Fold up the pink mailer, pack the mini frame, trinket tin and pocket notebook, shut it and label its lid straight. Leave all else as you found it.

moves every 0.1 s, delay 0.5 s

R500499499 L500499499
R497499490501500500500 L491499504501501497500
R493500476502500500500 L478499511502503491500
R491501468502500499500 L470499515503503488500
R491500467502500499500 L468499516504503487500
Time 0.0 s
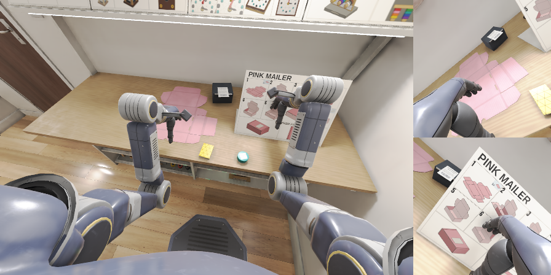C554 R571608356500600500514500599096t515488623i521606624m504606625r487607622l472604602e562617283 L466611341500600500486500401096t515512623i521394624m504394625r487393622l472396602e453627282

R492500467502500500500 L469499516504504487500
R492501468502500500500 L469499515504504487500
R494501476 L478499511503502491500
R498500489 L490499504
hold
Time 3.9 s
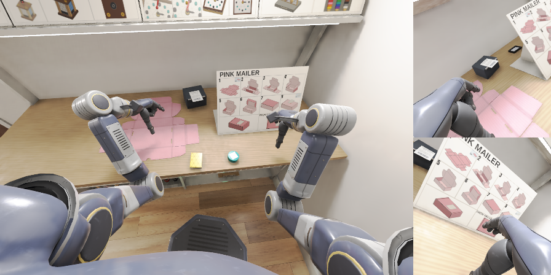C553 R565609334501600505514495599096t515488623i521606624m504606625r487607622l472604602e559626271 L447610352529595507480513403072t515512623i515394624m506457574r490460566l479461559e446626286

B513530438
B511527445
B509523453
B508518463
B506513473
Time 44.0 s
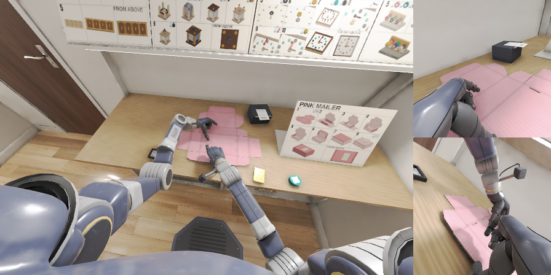C553 R502670340488593534470464588034t515513610i515581611m506543574r490540566l479539560e554635231 L507669385553584487454516413071t519511623i515394624m506456574r490460566l479460559e455620295

hold
hold
Lt493495500
hold
hold
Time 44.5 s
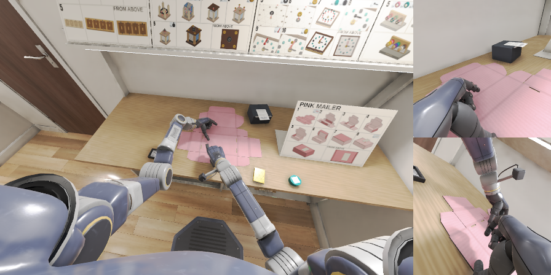C553 R502669341488593535470463588033t515514610i515581611m506543574r490540566l479539560e554635231 L507669385553584487454516413069t520509623i515394624m506456574r490460566l479460559e455620295

Lt493496500
Lt492497500
Lt492498499
hold
Lt493496500
hold
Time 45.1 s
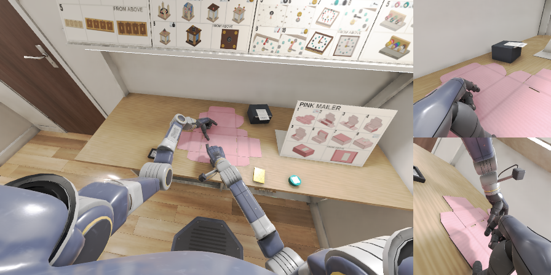C553 R502669341488593535470463588034t515513610i515581611m506543574r490540566l479539560e554635231 L507669385553584487454516413070t519510623i515394624m506456574r490460566l479460559e455620295

Lt493496501
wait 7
Lt492496500
hold
R501498500504500501500
R502495500509500503500t500501499i500499499 Lt492496501
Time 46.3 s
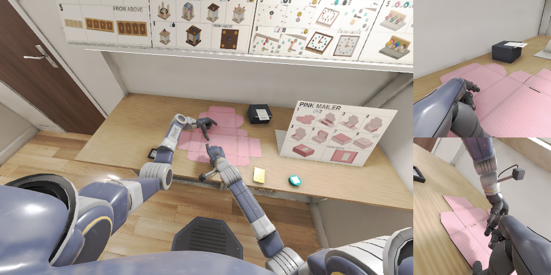C553 R502669340488593535470463588034t515513610i515581611m506543574r490540566l479539560e554635231 L507669385553584487454516413071t519511622i515394624m506456574r490460566l479460559e455620295

R502493499511500504500t500502500i500497500l500500499
R502493499510500504500t500500499i500499499l500500499
R501493502507500502500t500504500i500496499m500500499
R501492505t500499500i500501499m500501500l500500501
R502490508499500500500t501503497i501497497m500500501 Lt491496500
R503489510497500499500m500500501
R503488513496500499500t501503498i501497499
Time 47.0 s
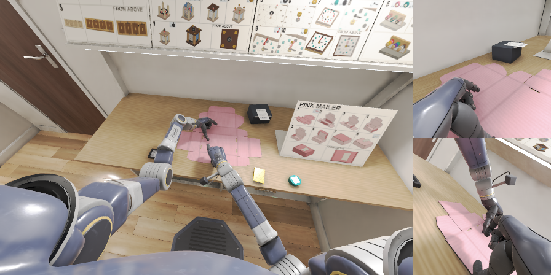C553 R503666341483586548472449581031t515514610i515579611m506543574r490540566l479539559e555634226 L507669385553584487454516413071t519511623i515394624m506456574r490460566l479460559e455620295

R503488516495500499500t501505499i501496500
R504494519495500498500t500506499i500495499m500500498r500500499l501500499 Lt492497500
R503500520494500498500t500499500i500499500m500500499r499500500
R502502514t500502499i500496499r499500500
R501501505498500499500t501510497i502488496m500500498r500500498l500500498
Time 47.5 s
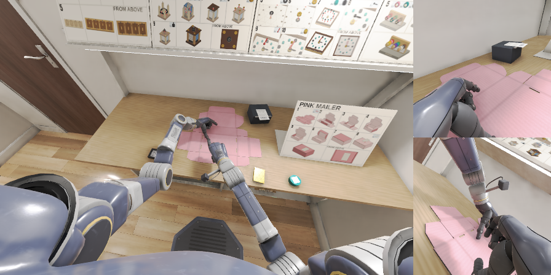C553 R504661346484587547472451582026t516518607i516575607m506544575r490540566l478539560e554635231 L507669385553584487454516413071t518511623i515394624m506456574r490460566l479460559e455620295

Rt500501500i500500501m500500501r501500500l500500501
R500499499i499505502l500500501
hold
hold
hold
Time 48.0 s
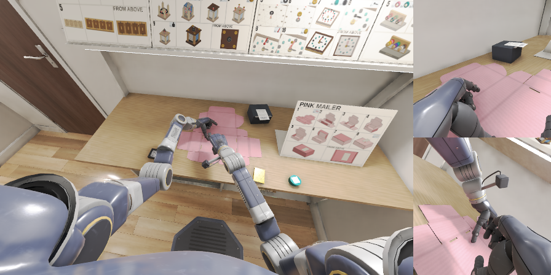C553 R505660353486591539470458586015t517525605i518567606m506544573r490540565l479539559e553635241 L507669385553584487454516413071t519511623i515394624m506456574r490460566l479460559e455620294

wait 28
R497507482489500497500t500497500i500503500
R494516466478500493500t500496501i500504500
R494523468477500492500t499491504i499508503
R496528477481500493500
R497526488487499495500
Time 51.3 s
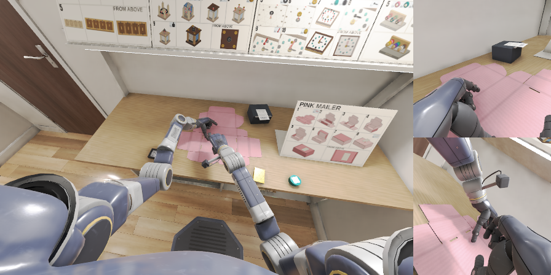C553 R505660353487591539470458586020t516522606i517572608m506544574r491540566l479539560e552635241 L507669385553584487454516413071t519511623i515394624m506456574r490460566l479460559e455620295

R499520496493499498500
R501510503497500499500
R501502507
R501502508i499501501
R501502507t499500500i499502501
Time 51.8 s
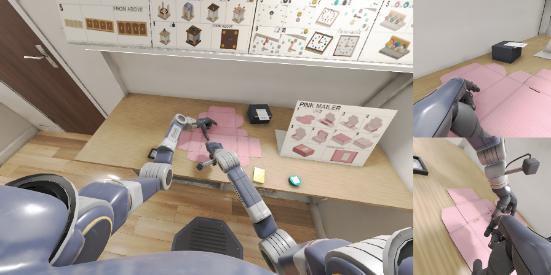C553 R503671339497600507467492594033t516513610i516580611m506544575r491540566l479539560e552635244 L507669385553584487454516413071t519511623i515394624m506456574r490460566l479460559e455620295

R502502505502500501500t499501500
R502501504504500502500i499503501 Lt492497500
R502499503507500502500t498503500i500501501
R501497502510500503500t497504500
R501495501511500504500i500499499
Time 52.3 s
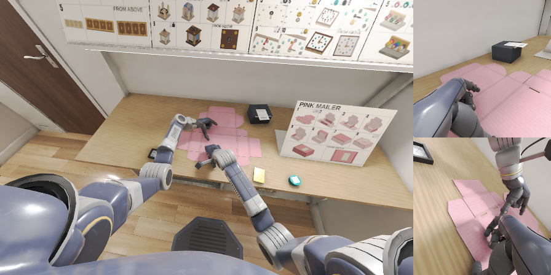C553 R503674341499600503467497594035t516511610i515579610m506544575r491540566l479539560e551634248 L507669385553584487454516413070t518510623i515394624m506456574r490460566l479460559e455620295

R501493502511500504500t496505499
R501492502510500503500t496505498
R501492502510500503500t496506497
R501492502511500504500t497506497 Lt493497500
R502491502512500504500t497506497
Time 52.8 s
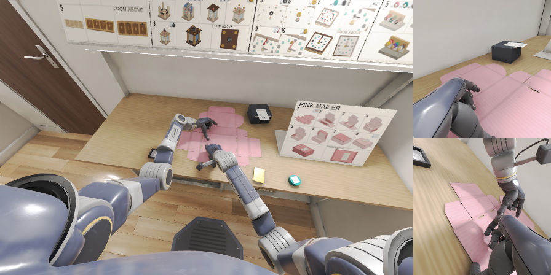C553 R503673341494599515467484593037t517510611i515581612m506544575r491540566l479539560e552635242 L507669385553584487454516413070t518510623i515394624m506456574r490460566l479460559e455620295

R501491502512500504500
R501490502513500504500t498505498
R501490503513500504500t498505498 Lt493498500
R501490504511500504500t498503499
R501492502507500503500t501498501
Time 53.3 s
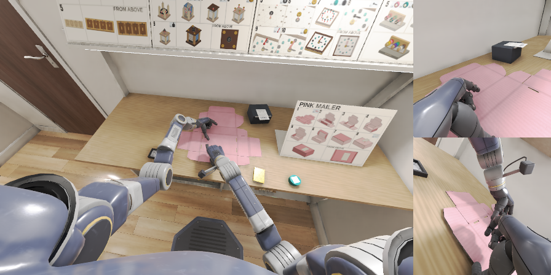C553 R503670341489595530469468589035t515512611i515581611m506544575r491540566l479539560e554635233 L507669385553584487454516413069t518509623i515394624m506456574r490460566l479460559e455620295

R501491502504500502500t502497502
R501491504501500500500t502497501
R501491506499500499500
R501490509497500499500t500499500
R501489512496500499500
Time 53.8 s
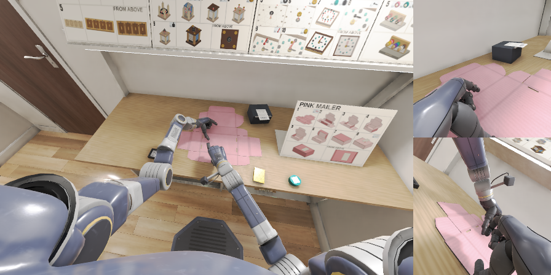C553 R503665342483586549472448581031t513516609i515581611m506544575r491540566l479539560e555634227 L507669385553584487454516413069t519509623i515394624m506456574r490460566l479460559e455620295

R502490515496499499500 Lt492497500
R503492518496500499500
R503497519495500498500
R502501517494500498500
R501502510496500499500
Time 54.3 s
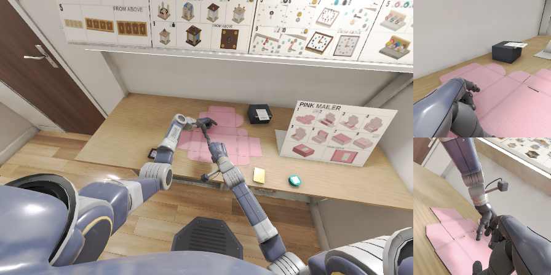C553 R503660346483586548472449581034t515513610i515581611m506544575r491540566l479539560e554635232 L507669385553584487454516413069t519509623i515394624m506456574r490460566l479460559e455620295

R501501503
Lt491497500
hold
hold
hold
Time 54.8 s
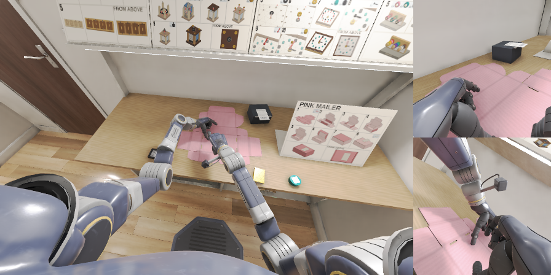C553 R504658355486591539470458586034t515513610i515581611m506544575r491540566l479539560e552635242 L507669385553584487454516413069t519509623i515394624m506456574r490460566l479460559e455620294

hold
hold
hold
hold
hold
hold
hold
Lt491497500
hold
hold
hold
hold
hold
hold
Lt490497500
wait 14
R500501493493506498500t500498503i500502504
R499503485486512497500t500496506i500504507
R499504483484515496500t500493511i500508513
R500508483483514496500t501493509i500507508
R500517485484509497500t500493507i500508505
R500525489487504498500t503486503i501510502
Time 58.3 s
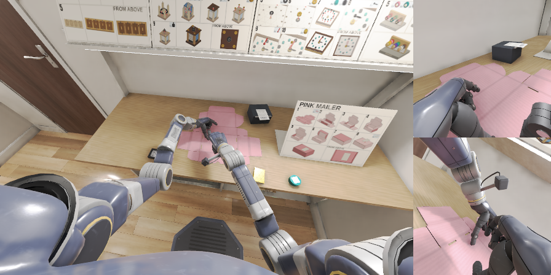C553 R504659355487591538471460587034t515513610i515581611m506544575r491540566l479539560e552635243 L507669385553584487454516413069t518509623i515394624m506456574r490460566l479460559e455620295

R500523496491501499500t500489502
R500516502495500499500t500494501i500505500
R501509505t498498500
R500505505i500501500
R501502505
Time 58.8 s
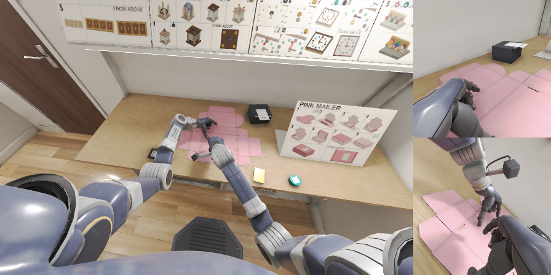C553 R505665345498599511490489599052t515502623i515594625m506544575r491540566l479539560e549634248 L507669385553584487454516413069t518509623i515394624m506456574r490460566l479460559e455620295

R501501505
R501501504501500500500
R501499501503500501500t500503501
R501496499505500501500t500505501 Lt491497500
R501492499507500501500
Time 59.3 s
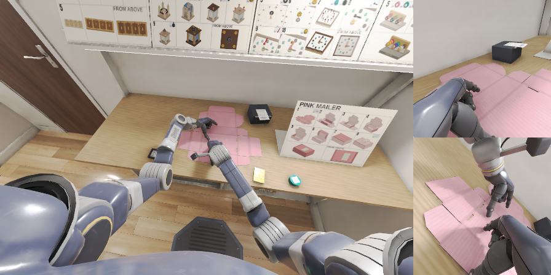C553 R504671346500600505490495599068t515489623i515602625m506544575r491540566l479539560e548633252 L507669385553584487454516413069t518509623i515394624m506456574r490460566l479460559e455620295

R501489499509500501500t499505501
R501488498511500501500t499502501
R501486498513500501500t500499500
R501485498514500501500t500498500
R501484500513500501500
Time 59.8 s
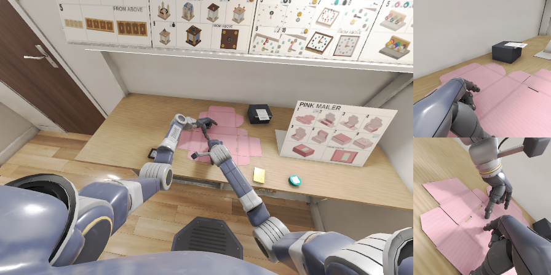C553 R505670347499600509491491599067t516490624i515602625m506544575r491540566l479539560e549634249 L507669385553584487454516413069t518509623i515394624m506456574r490460566l479460559e455620295

R501484502510500501500
R501485507507500501500
R501485511505500501500
R502486515503500500500
R502489516
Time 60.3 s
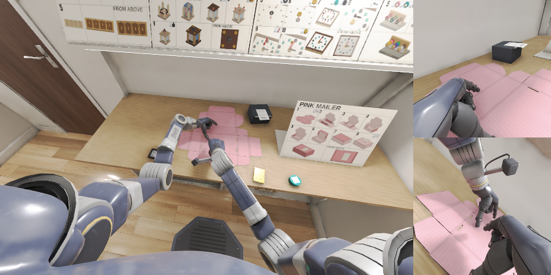C553 R505662347497595532491468594066t515492624i515602625m506544575r491540566l479539560e552635240 L507669385553584487454516413069t518509623i515394624m506456574r490460566l479460559e455620295

R502494511
hold
hold
Lt491497500
hold
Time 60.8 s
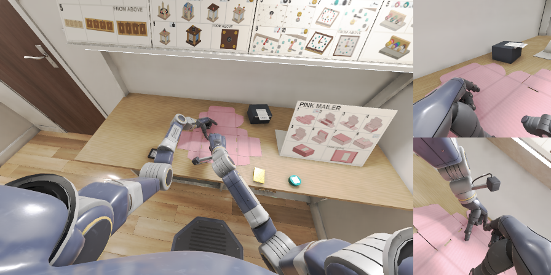C553 R505654353496591542491458590066t515491624i515602625m506544575r491540566l479539560e551635244 L507669385553584487454516413069t518509623i515394624m506456574r490460566l479460559e455620295

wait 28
R498510488495495499500t500504500i500496500
R496520477490491498500t500509500i500491500
R497523473488490498500t500511500i499488497
R497523474489491498500i499488491
R497527477492493499500t500504497i500492491
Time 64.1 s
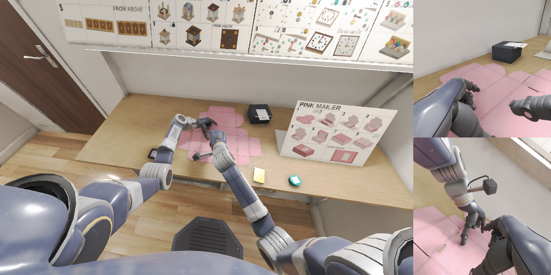C553 R506653355496591542491458590066t515491624i515602625m506544575r491540566l479539560e551635244 L507669385553584487454516413069t518509623i515394624m506456574r490460566l479460559e455620295

R498528482495496500500t500507492i500496493
R500524491t500505493i500497494
R501517500t500503494
R502512505t500504494i500501500
R502510509t501507499i501494499m500500498r499500499l500500499 Lt492498500
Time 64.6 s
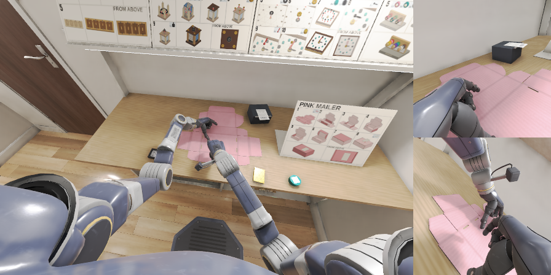C553 R503666341494597523475476594045t515504624i515584617m506544575r491540566l479539560e553635238 L507669385553584487454516413069t518509623i515394624m506456574r490460566l479460559e455620295

R502508511t501514499i502486496m500500497r499500497l500500497
R503505509t502517498i503482493m500500497r500500497l501500497
R503505506t500499498i499507501m500500502r500500502l500500501
R502504507t499498497i498513503r500500502l500500502
R501500507m500500502r500500502 Lt493499500
